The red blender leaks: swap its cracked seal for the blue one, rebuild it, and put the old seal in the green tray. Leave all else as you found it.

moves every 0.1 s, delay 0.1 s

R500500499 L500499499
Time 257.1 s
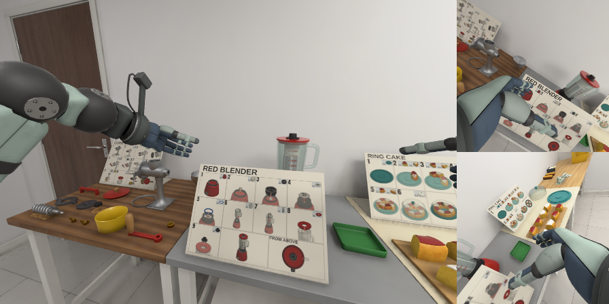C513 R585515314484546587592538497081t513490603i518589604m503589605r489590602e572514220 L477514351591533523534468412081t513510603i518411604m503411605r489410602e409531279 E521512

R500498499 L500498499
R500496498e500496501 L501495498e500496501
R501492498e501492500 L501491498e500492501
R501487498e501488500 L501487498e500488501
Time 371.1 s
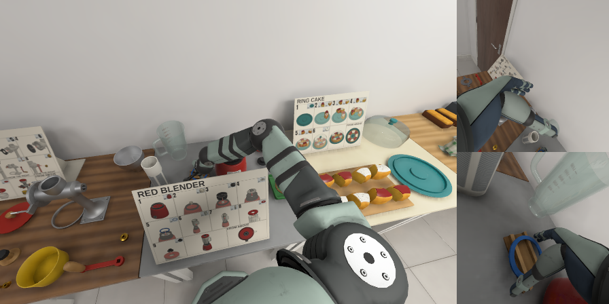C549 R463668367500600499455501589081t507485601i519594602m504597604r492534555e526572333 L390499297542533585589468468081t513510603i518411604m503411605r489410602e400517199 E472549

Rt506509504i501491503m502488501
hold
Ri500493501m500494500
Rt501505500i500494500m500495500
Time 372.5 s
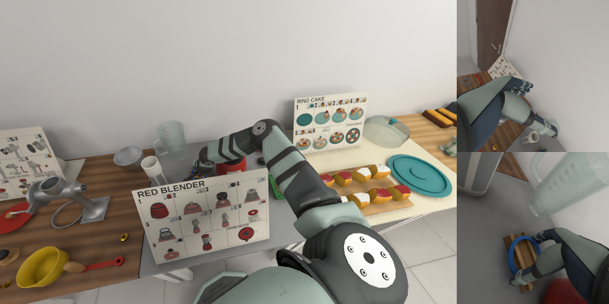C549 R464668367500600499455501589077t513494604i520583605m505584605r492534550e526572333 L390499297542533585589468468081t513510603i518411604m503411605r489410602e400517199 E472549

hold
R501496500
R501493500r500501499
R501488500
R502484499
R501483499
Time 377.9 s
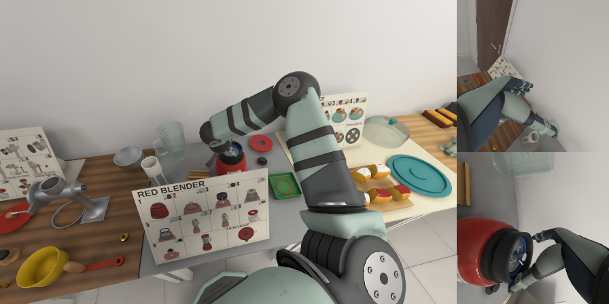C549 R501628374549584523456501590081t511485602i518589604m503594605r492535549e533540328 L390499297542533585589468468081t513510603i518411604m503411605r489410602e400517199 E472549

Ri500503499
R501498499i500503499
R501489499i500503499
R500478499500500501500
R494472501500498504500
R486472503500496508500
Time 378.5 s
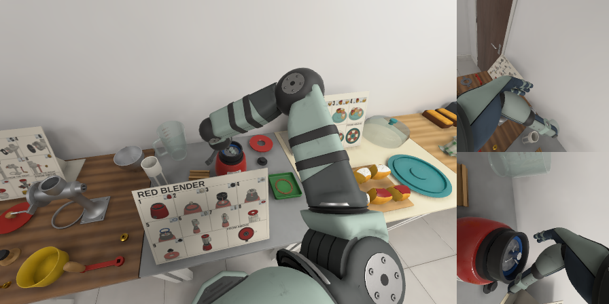C549 R500622374548585523456500590081t511485601i518593603m503595605r492535549e536535326 L390500297542533584589468468081t513510603i518411604m503411605r489410602e400517199 E472549

R473478506500494512500e511497499
R461485510500493514500
R455490512499492514500
R452492512499492514500
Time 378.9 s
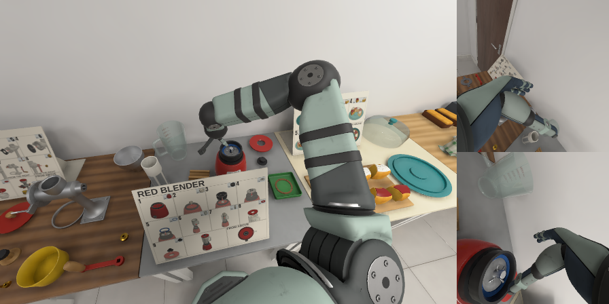C549 R486614378530592526448492585081t511485601i518594602m503595605r492535549e537535326 L390499297542533585589468468081t513510603i518411604m503411605r489410602e400517199 E472549

R452495511499492514500
R453497510500492515500
R453499511500492515500
R453501512500492515500
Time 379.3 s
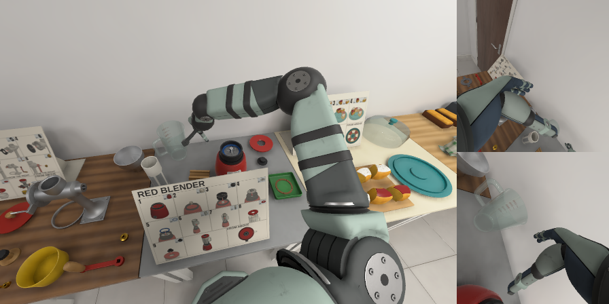C549 R467612383510596527442484580081t511485601i518594602m503595605r492535549e534538327 L390499297542533585589468468081t513510603i518411604m503411605r489410602e400517199 E472549

R454505511499492515500
R458508510499493515500
R469511508500494513500
R483512504500495509500
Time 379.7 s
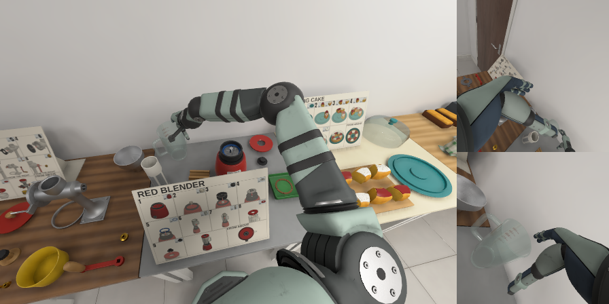C549 R445615388484595526438470573081t511485601i518594602m503595605r492535549e526549330 L390499297542533585589468468081t513510603i518411604m503411605r489410602e400517199 E472549

R494507501500497505500
hold
hold
R501500499
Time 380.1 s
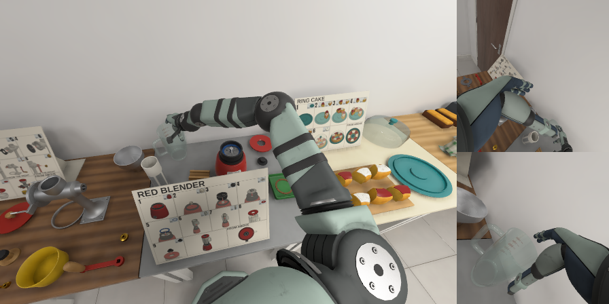C549 R441617389478594525438467571081t511485601i518594602m503595605r492535549e526552330 L390499297542533585589468468081t513510603i518411604m503411605r489410602e400517199 E472549

hold
Rt500501500
Rt501502501i500498501m500499500r500496511
Rt501503501i500496501m500496500r499504537
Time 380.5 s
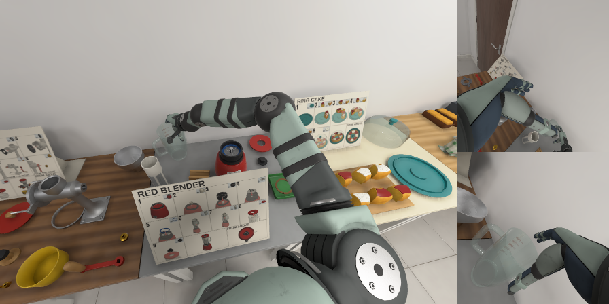C549 R441618389478594525438467571081t511485601i518594602m503595605r492535549e526552330 L390499297542533585589468468081t513510603i518411604m503411605r489410602e400517199 E472549

Rt502503502i500496502m500495501r497533551
Rr498557539
Rr499551516
Rm500499500r500523502
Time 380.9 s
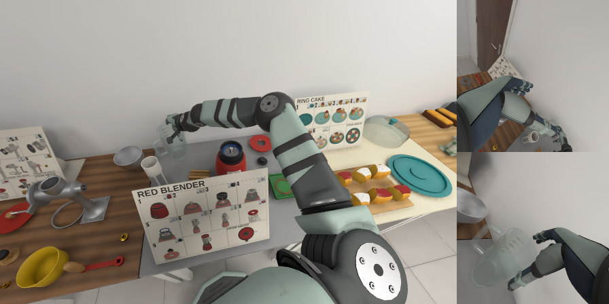C549 R441618389478594525438467571081t513489603i518590604m503590605r489573604e526552331 L390499297542533585589468468081t513510603i518411604m503411605r489410602e400517199 E472549

Rr500510499
Rr500504499
hold
hold
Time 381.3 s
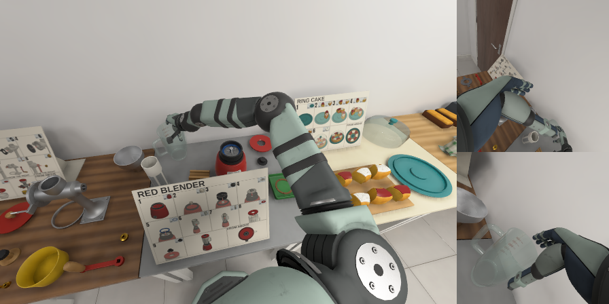C549 R441618389478594525438467571081t513489603i518589604m503589605r489590602e526552330 L390499297542533585589468468081t513510603i518411604m503411605r489410602e400517199 E472549

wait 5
R501509499t499506501i500496501m500499500r500498500
R501519499t499510501i500492501m500495500r500495500e499517503
R501525499t500512501i500490501m500492500r500492500e496521504
R502526500t500511500i500490500m500490500r500490500e495518502
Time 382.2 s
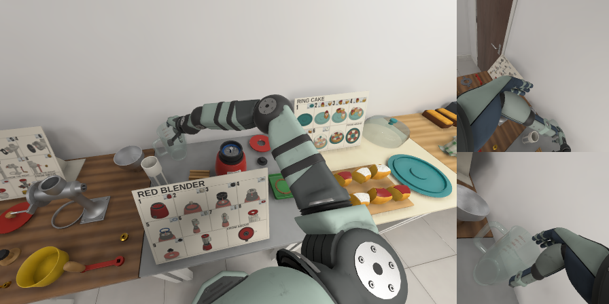C549 R441623389478594525438467571075t512497604i518583605m503586605r490586602e526557332 L390499297542533585589468468081t513510603i518411604m503411605r489410602e400517199 E472549

R501527500t500511500i500490500m500489500r500489500
R501526499t500511500i500489500m500489500r500489500
R501521499t500507500i500489500m500489500r500489500
R502515499t500507500i500495500m500489500r500489500
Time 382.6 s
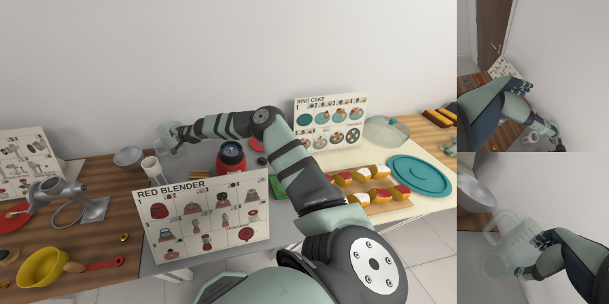C549 R441634389478594525438467571049t513510604i518570605m503573605r490573602e523564332 L390499297542533585589468468081t513510603i518411604m503411605r489410602e400517199 E472549

R502508499i500495500m500495500r500495500
Rt500499500i500499500r500496500
Rt501508499i500493499m500498499
R501500499t500500501i500499500m500498500r500499500
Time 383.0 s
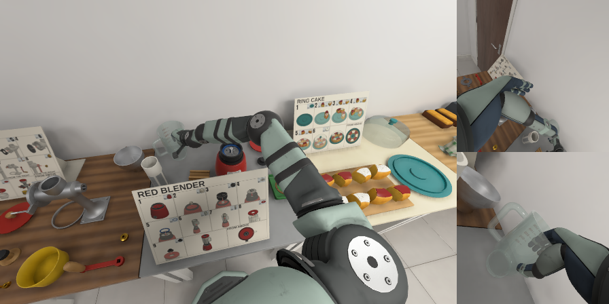C549 R441638389478594525438467571039t513513604i518564605m503566605r490565602e523565332 L390499297542533585589468468081t513510603i518411604m503411605r489410602e400517199 E472549

Rt500503500i500498500r500498500
Rt499499500
Rt500504500i500495500m500496500r500495500
Rt500505500m500495500r500495500
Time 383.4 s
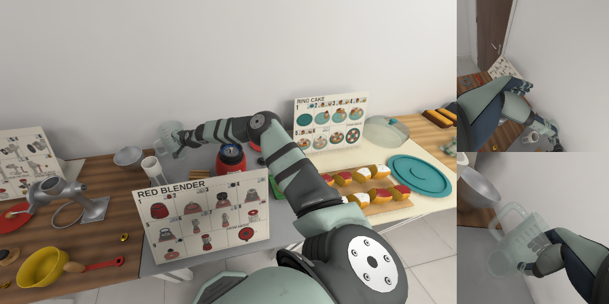C549 R441638389478594525438467571032t513517605i518560605m503563605r490562602e523565332 L390499297542533585589468468081t513510603i518411604m503411605r489410602e400517199 E472549

Ri500495500m500495500r500495500
Rt500505500i500495500m500495500r500495500
Rt500505500i500495500m500495500r500495500
Ri500495500m500495500r500495500
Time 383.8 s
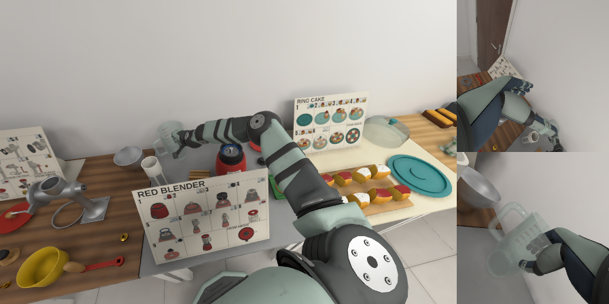C549 R441638389478594525438467571019t513523605i518554605m503557605r490555602e523565332 L390499297542533585589468468081t513510603i518411604m503411605r489410602e400517199 E472549

Rt500504500i500495500m500495500r500495500
Rt500505500i500495500m500495500r500495500
Rt500505500m500495500r500495500
Rt500505500i500501500m500494500r500499500
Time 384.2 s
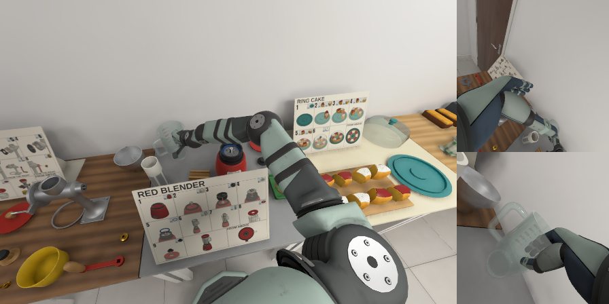C549 R441638389478594525438467571008t513528605i518549606m503550606r490550603e523565332 L390499297542533585589468468081t513510603i518411604m503411605r489410602e400517199 E472549

Rt500505500m500494500
Rt500505500m500494500
R502499499t500504498i500497499m500499499r500498499
Rt501515493i499489496m500496497r500496499
